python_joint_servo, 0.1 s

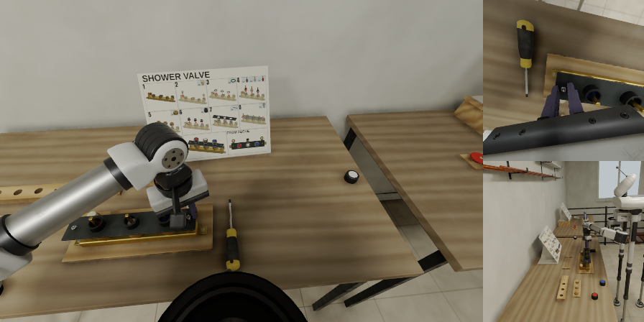R joints -92 95 75 143 75 95 104, 508 96 101, 0 0 -100, -39 92 0, 16. Torso joints 585. Base. Head -6 47. Camera 249 -8 557, 68 -7 -73, -10 -100 0
arm.servo_j([-1.602, 1.661, 1.316, 2.497, 1.314, 1.652, 1.824])
arm.gripper.move(0.016)
torso.move(0.585)
base.move(0.000, 0.000, 0.000)
head.move(-0.099, 0.819)

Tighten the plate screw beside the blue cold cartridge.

arm.servo_j([-1.606, 1.677, 1.321, 2.496, 1.309, 1.636, 1.680])
